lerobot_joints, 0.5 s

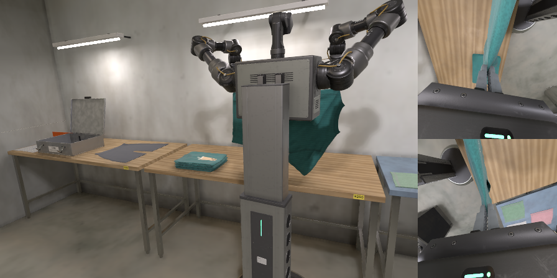R joints 138 30 -111 125 -70 35 -85, 412 -202 550, 1 0 -100, 100 -2 1, 4. L joints 151 51 -136 116 -81 33 -129, 425 411 549, 0 -1 -100, -100 2 0, 5. Torso joints 939. Base. Camera -1199 -413 646, 82 53 -23, 54 -84 -6
{"right_j1.pos": 137.6, "right_j2.pos": 30.4, "right_j3.pos": -110.9, "right_j4.pos": 125.5, "right_j5.pos": -70.0, "right_j6.pos": 35.3, "right_j7.pos": -84.9, "right_grip.pos": 4, "left_j1.pos": 150.7, "left_j2.pos": 51.1, "left_j3.pos": -135.9, "left_j4.pos": 115.7, "left_j5.pos": -80.7, "left_j6.pos": 33.3, "left_j7.pos": -128.7, "left_grip.pos": 4, "t1.pos": 938.8, "forward.pos": 0.0, "left.pos": 0.0, "turn_left.pos": 0.0}

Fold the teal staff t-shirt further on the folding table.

{"right_j1.pos": 134.6, "right_j2.pos": 29.6, "right_j3.pos": -112.4, "right_j4.pos": 123.2, "right_j5.pos": -69.9, "right_j6.pos": 32.2, "right_j7.pos": -86.9, "right_grip.pos": 6, "left_j1.pos": 147.0, "left_j2.pos": 50.2, "left_j3.pos": -136.0, "left_j4.pos": 114.0, "left_j5.pos": -78.5, "left_j6.pos": 30.2, "left_j7.pos": -129.0, "left_grip.pos": 0, "t1.pos": 938.8, "forward.pos": 0.0, "left.pos": 0.0, "turn_left.pos": 0.0}
